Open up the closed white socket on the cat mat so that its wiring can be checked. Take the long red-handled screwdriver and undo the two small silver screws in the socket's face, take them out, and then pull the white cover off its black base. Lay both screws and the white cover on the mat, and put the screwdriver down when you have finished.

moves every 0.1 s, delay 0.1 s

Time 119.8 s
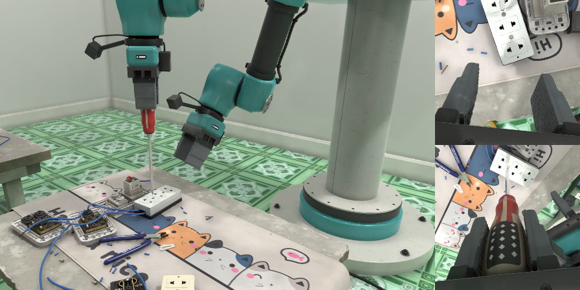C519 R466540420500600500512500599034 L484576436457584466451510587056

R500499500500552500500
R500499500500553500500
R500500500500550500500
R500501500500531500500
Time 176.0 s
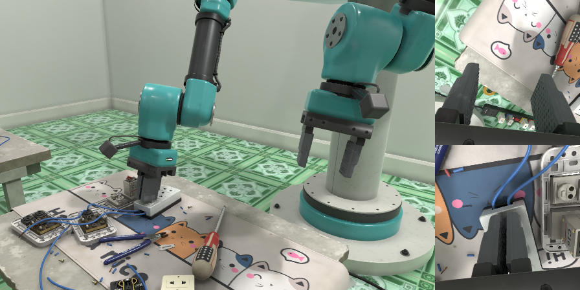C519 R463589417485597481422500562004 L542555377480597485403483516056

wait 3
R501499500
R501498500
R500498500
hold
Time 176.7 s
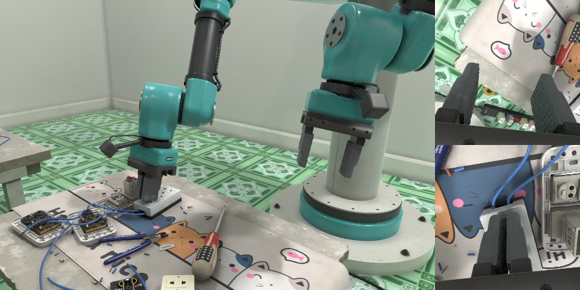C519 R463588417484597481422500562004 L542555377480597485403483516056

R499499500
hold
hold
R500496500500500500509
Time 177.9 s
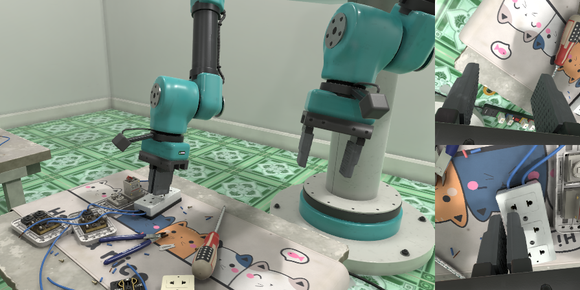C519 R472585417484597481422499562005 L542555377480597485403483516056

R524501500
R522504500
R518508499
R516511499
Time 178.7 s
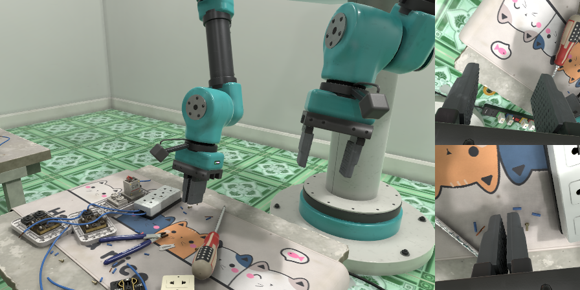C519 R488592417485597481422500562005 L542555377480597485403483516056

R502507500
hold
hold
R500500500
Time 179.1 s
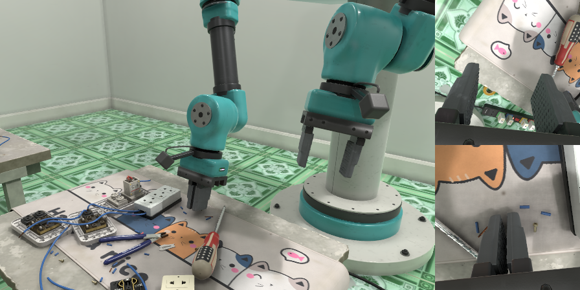C519 R489594417484597481422500562005 L542555377480597485403483516056

hold
R500500500500500500490
R499501498
R497502496500500500514
R498502497500500500508
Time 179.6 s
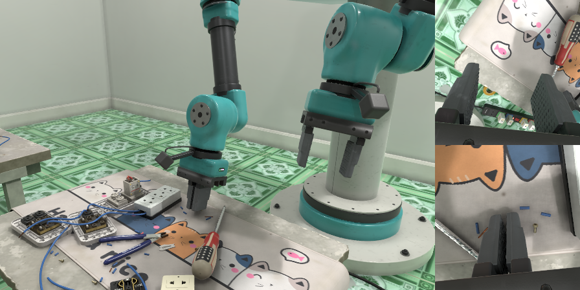C519 R489594416485597481422500562014 L542555377480597485403483516056

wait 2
R499500500
hold
R500499500
R500496500
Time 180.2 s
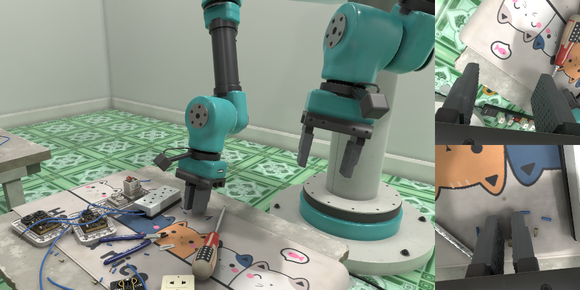C519 R489594416485597481422500562012 L542555377480597485403483516056

R500493500
R500495500
hold
hold
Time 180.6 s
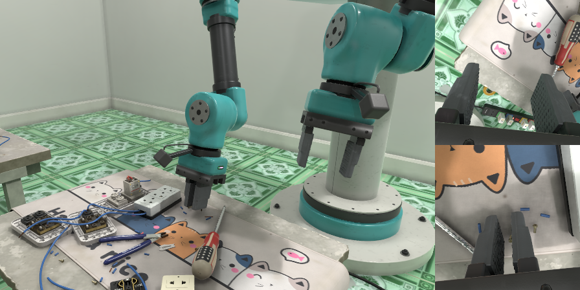C519 R489592416485597481422500562012 L542555377480597485403483516056

R502500501
R503500503
R502503503
R500506501
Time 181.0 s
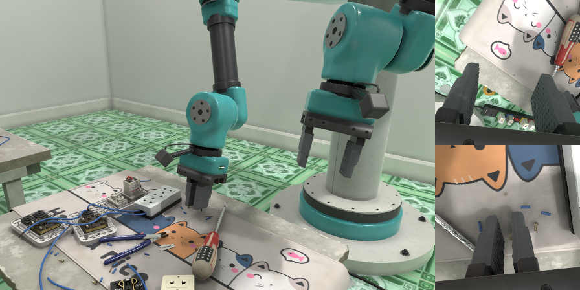C519 R489592417484597481422500562012 L542555377480597485403483516056

R499505502
R496501503
R495500504
R495499503
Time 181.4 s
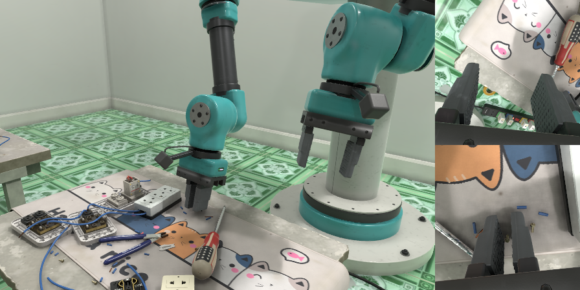C519 R488594418485597481422500562012 L542555377480597485403483516056

R497496502
R499492501
hold
hold
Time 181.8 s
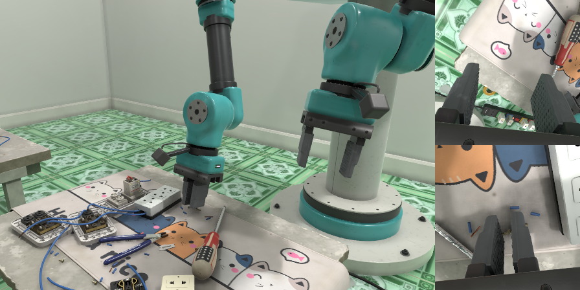C519 R487592418484597481422500562012 L542555377480597485403483516056

hold
hold
R500480500500500500540
R500460500500500500540
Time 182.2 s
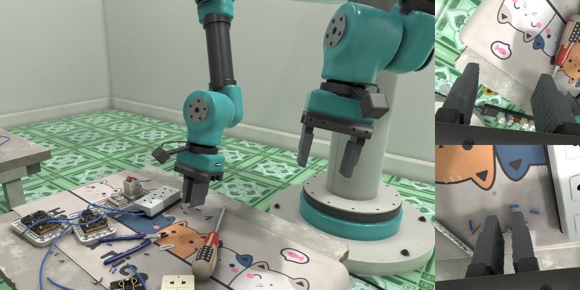C519 R488589419485597481422500562014 L542555377480597485403483516056

R498451499500500500540
R501457500500500499535
R500473500
hold
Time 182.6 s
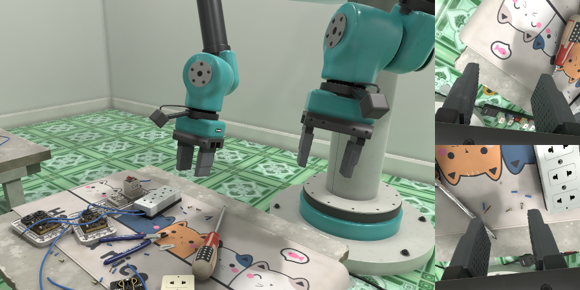C519 R487572418485597481422500562055 L542555377480597485403483516056

R501499501
hold
hold
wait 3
R499501500
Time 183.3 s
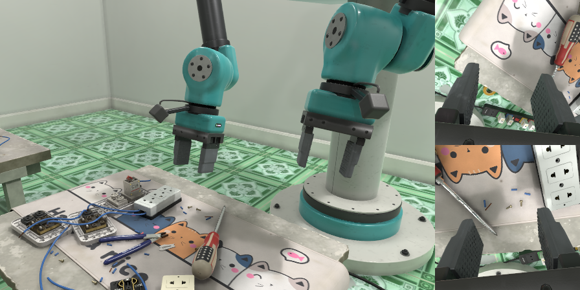C519 R487572419485597481422500562058 L542555377480597485403483516056

R499501501501499499500
R499501502501499498500
R498501502501499498500
R498502503501499498500
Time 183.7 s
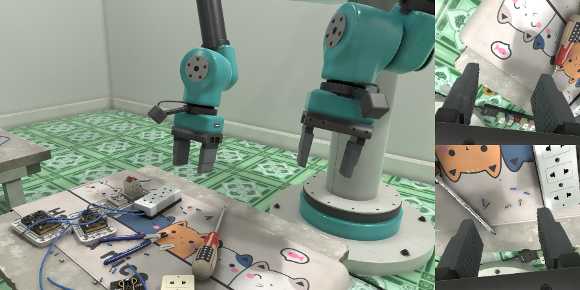C519 R487572419488598482421501561058 L542555377480597485403483516056

R498502503501499497500
R497502503502499496500
R497501503501498496500
R498501503500498496500
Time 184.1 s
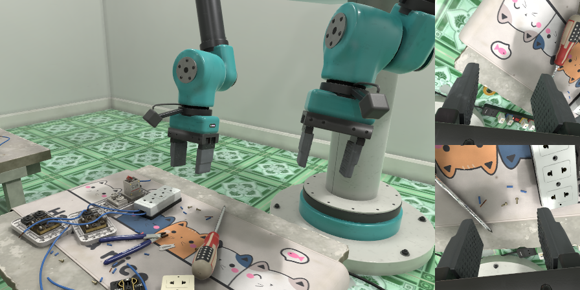C519 R486573421494598483420505559058 L542555377480597485403483516056

R498502504500498496500
R498502503500498495500
R498502503499498495500
R498501502498498496500
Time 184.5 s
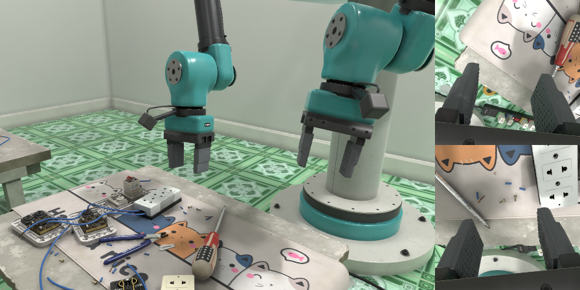C519 R485574422501598482419511557058 L542555377480597485403483516056

R497501502497498496500
R497500501496498496500
R497500501495498496500
R497500501495498497500
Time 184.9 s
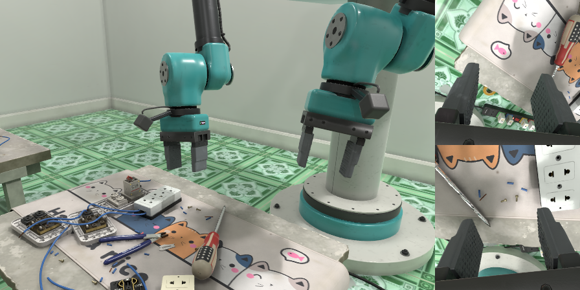C519 R483574423508597476418520553058 L542555377480597485403483516056

R496500500494498498500
R495499499493498499500
R495499499493499500500
R495499499493500501500
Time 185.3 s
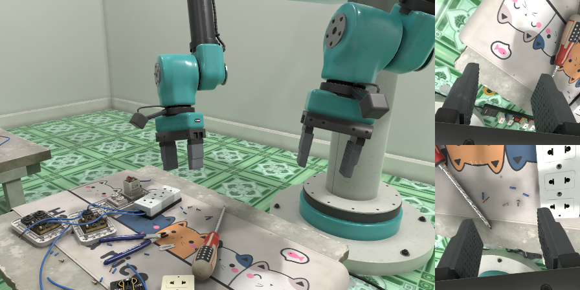C519 R482574422510594468417526549058 L542555377480597485403483516056

R495498500493500503500
R494498500493501504500
R493498499493501506500
R493498499494501506500
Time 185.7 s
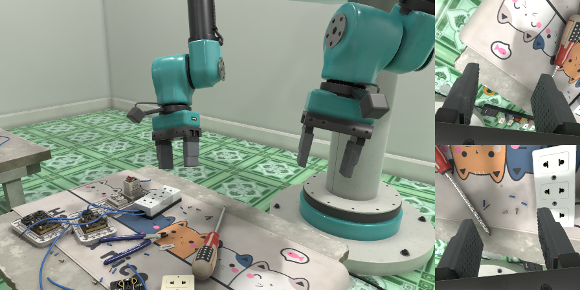C519 R479573422504590457416527547058 L542555377480597485403483516056

R493498500495501506500
R492498501496501506500
R492499501496502507500
R492499502497502507500
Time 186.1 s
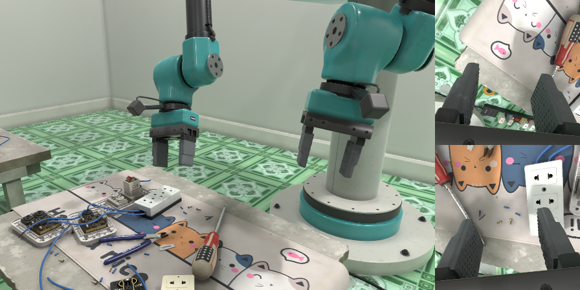C519 R476572422496587451415522547058 L542555377480597485403483516056

R493499503499502507500
R493498503499502507500
R494499503500502506500
R495500504501502506500
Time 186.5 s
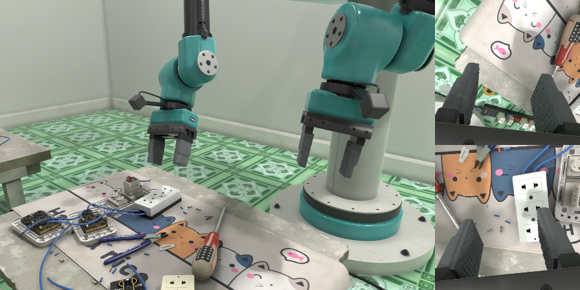C519 R472571424485585450414514550058 L542555377480597485403483516056

R495499504501502506500
R496499504501502505500
R496499504501502505500
R497500504502501504500
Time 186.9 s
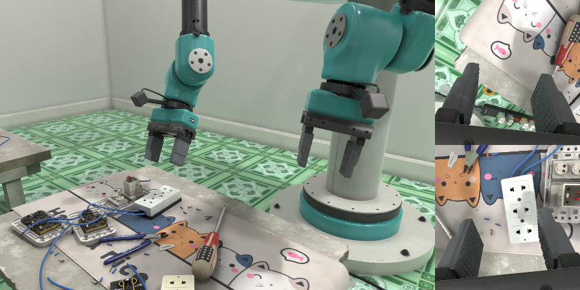C519 R471571426477585452415506552058 L542555377480597485403483516056

R498500503502501504500
R498500502502501503500
R499500502502501502500
R499500502501501502500
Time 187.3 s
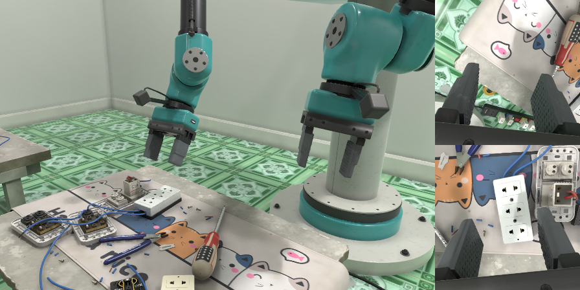C519 R470571427473585455415501553058 L542555377480597485403483516056

R500500502
hold
hold
R500502500
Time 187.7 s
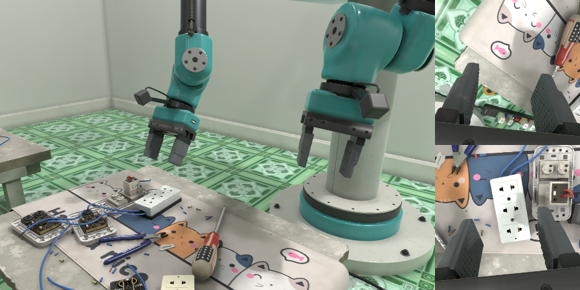C519 R470571427472585455416500554058 L542555377480597485403483516056

R500512500
R500523500
R500528500
R500526500
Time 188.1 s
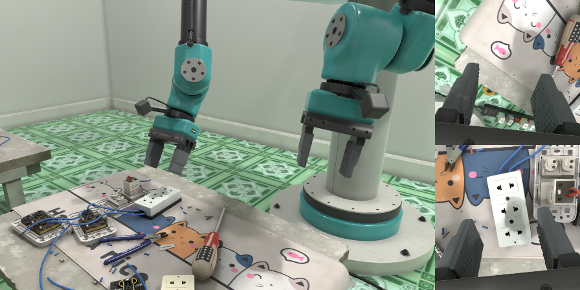C519 R470579427472585455416500554058 L542555377480597485403483516056

R500516500
R500506500
hold
hold
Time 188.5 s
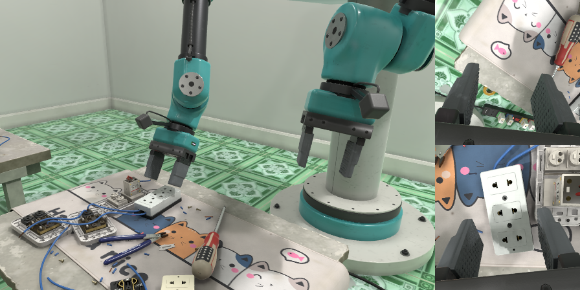C519 R470584427472585455416500554058 L542555377480597485403483516056

R501507500501499500500
R501513500501499500503
R500514500
R499511500500499500497
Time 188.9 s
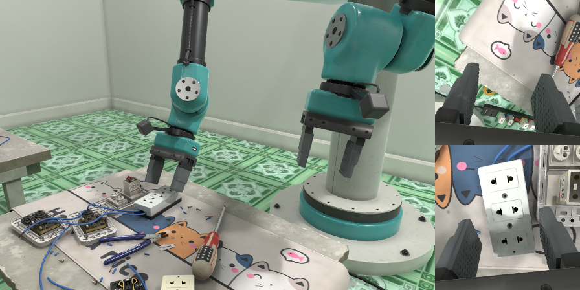C519 R470588427472585456415500553061 L542555377480597485403483516056

R500510500
R500508499500500500497
R501505500
hold
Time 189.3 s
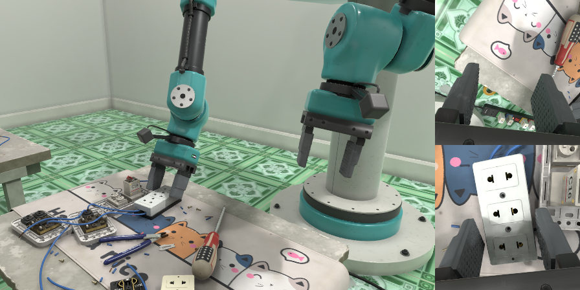C519 R470591427472585455415500553056 L542555377480597485403483516056

hold
R500500499500500500497
hold
R500500500500500500497
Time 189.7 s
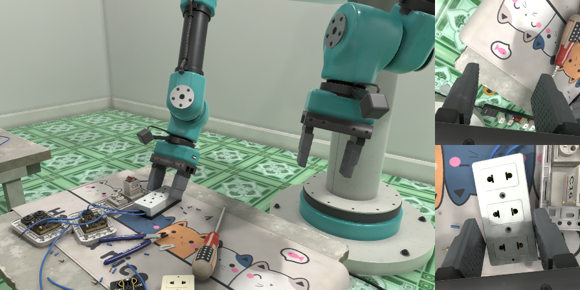C519 R470591427472585456415500553053 L542555377480597485403483516056

hold
R499500500500500500497
hold
R500500500500500500497
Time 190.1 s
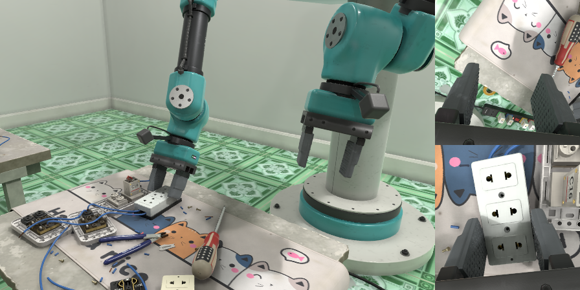C519 R470591427472585455415500552048 L542555377480597485403483516056

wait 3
R500503500
R500506500
R500508500
R500510501
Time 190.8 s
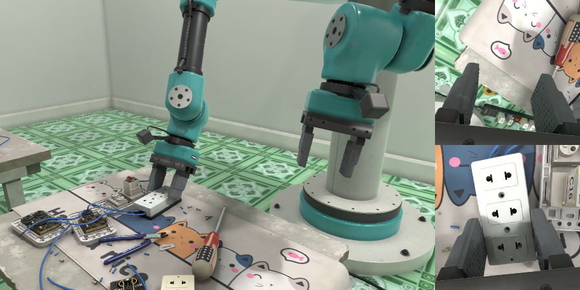C519 R470592427472585455415500552048 L542555377480597485403483516056

R501509501
R501509501
hold
hold
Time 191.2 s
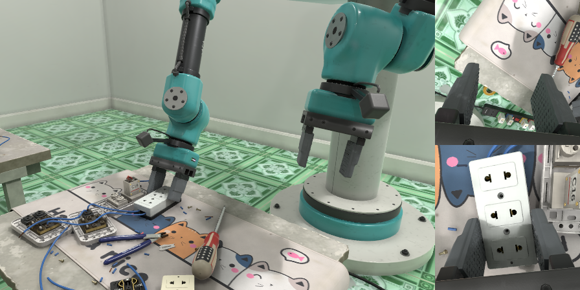C519 R470593427472585455415500552048 L542555377480597485403483516056

R501509501499500500490
R501509502
R501509503499500501500
R501509502498500502500
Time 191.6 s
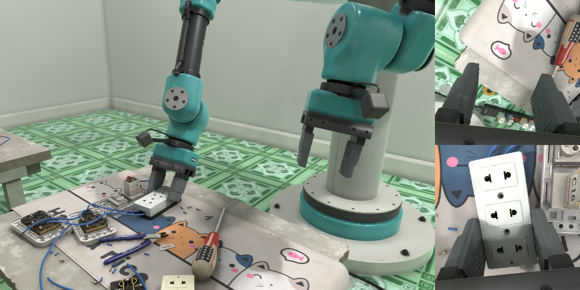C519 R470593427473585455415500552048 L542555377480597485403483515056

R501509502497500503500
R502508501495500503500 L500500500
R502509501495500504500
R502509501494500504500
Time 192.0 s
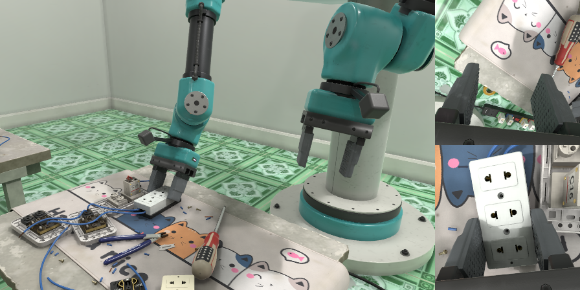C519 R470592427469581451415500553048 L542555377480597485403483516056

R501509502494500504500
R502509501493500505500 L500501500
R502510501493500505500
R502509501493500504500
